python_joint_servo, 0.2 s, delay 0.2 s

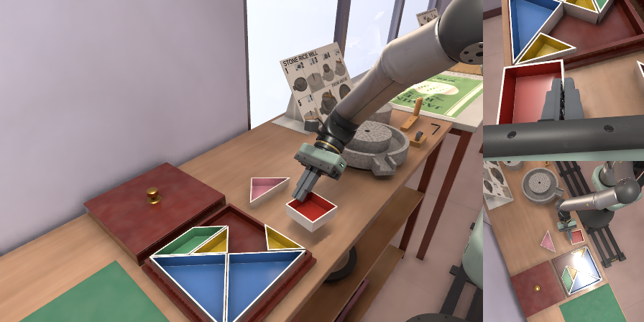R joints -60 52 -56 121 -76 -81 -136, 468 276 97, 6 75 -66, 98 -16 -9, 3. Torso joints 495. Base. Camera 155 775 554, 60 -60 -52, -73 -69 -5
arm.servo_j([-1.044, 0.903, -0.978, 2.118, -1.327, -1.417, -2.378])
arm.gripper.move(0.003)
torso.move(0.495)
base.move(0.000, 0.000, 0.000)

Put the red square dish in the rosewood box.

arm.servo_j([-1.178, 0.877, -0.952, 2.109, -1.091, -1.156, -2.149])
arm.gripper.move(0.000)
